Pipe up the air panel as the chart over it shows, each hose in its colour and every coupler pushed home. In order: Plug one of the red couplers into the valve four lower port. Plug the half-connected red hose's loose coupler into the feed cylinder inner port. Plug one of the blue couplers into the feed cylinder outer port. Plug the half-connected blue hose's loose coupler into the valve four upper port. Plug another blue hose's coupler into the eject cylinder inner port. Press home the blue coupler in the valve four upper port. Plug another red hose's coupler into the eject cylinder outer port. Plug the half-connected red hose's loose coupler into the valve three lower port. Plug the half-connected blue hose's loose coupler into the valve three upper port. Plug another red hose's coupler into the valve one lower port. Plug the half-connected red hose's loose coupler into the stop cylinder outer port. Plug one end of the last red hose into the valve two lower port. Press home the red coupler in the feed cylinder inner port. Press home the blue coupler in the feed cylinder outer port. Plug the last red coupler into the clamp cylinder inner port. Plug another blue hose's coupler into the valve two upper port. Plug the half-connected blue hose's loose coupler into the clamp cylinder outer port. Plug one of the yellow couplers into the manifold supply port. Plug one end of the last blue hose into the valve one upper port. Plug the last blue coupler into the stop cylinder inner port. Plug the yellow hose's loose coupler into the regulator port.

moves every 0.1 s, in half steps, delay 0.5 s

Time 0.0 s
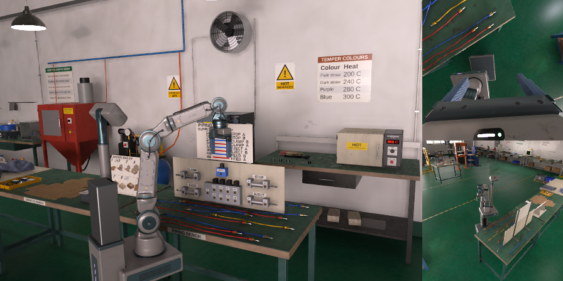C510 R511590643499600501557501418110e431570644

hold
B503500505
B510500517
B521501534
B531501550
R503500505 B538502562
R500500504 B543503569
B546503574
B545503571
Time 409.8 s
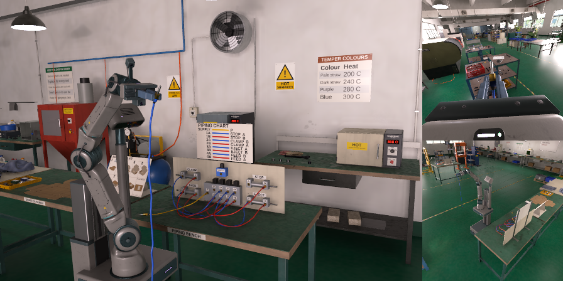C510 R459517512564518425424501435014e377575586

B513501543
B514501550
B516501556
B518501561
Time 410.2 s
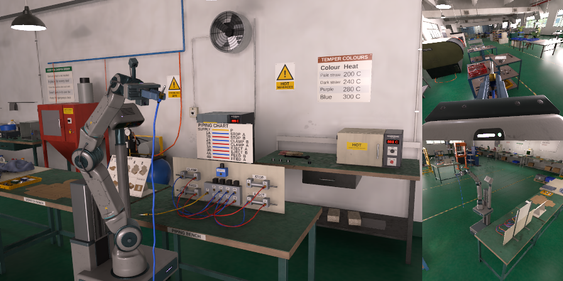C510 R464517514567518428426501432014e379575585

R501500502 B520501566
B521501571
B522502575
B523502580
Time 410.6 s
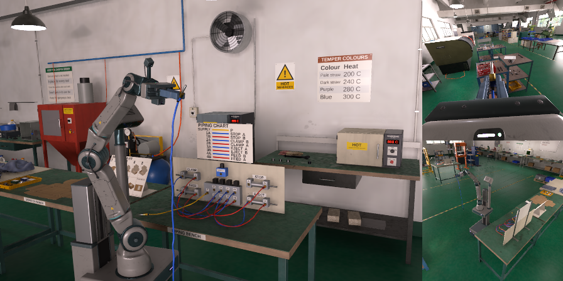C510 R480517521575518436435501424014e386575581

B525502582
R502500502 B525502584
B526502587
B526502589
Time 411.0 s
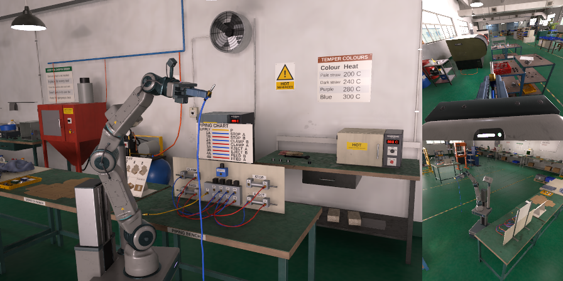C510 R502517535585518451450501413014e399575578

B527503589
B526503589
B526503587
B526502585
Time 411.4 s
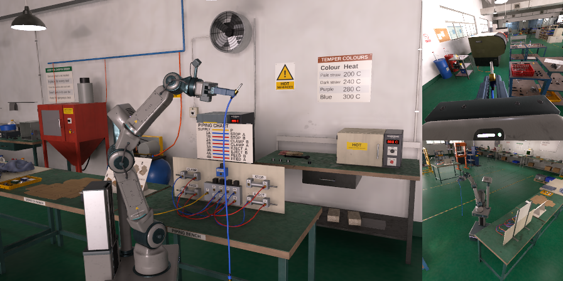C510 R525517559594518472472501404014e415575576

B526502583
B525502582
B523502580
B522502576
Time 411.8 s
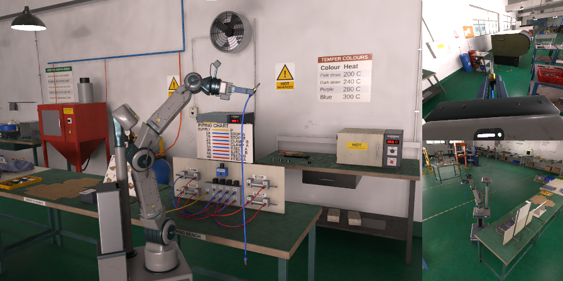C510 R544518590598518498497501400014e433575579

B521502572
B521502567
B519502562
B517502556
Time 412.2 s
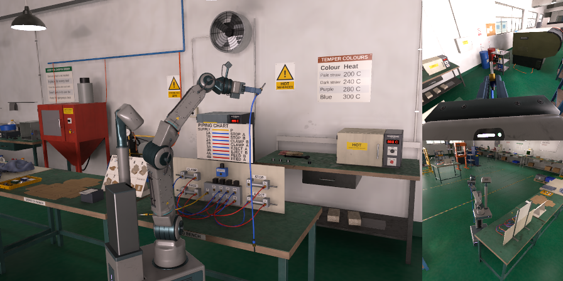C510 R554518624596518521522501402014e449575585

R500498497 B515502550
B513502544
B511501538
R499500499 B510501532
